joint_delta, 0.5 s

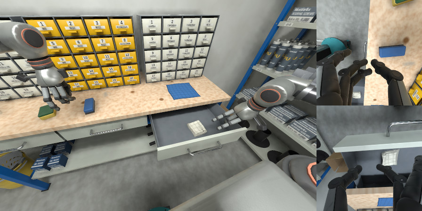R joints 85 112 -83 125 -92 77 110, 334 -520 872, 25 -3 -97, 11 99 0, 34, tips 0 -27 145, 23 102 130, 0 25 147, -23 103 129. L joints 122 31 -121 72 -60 87 25, 621 223 1012, 0 0 -100, 99 -12 0, 7, tips 0 13 145, 23 -51 147, 0 -11 147, -23 2 139. Torso joints 567. Base. Camera 128 -30 1305, 70 -26 -66, -35 -94 0

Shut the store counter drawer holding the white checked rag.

R556771381562499342283501t500500500i500501499m500500500r500500500 L499497499496501501498501t500499499i500500500m500500500r500499500 B500500500
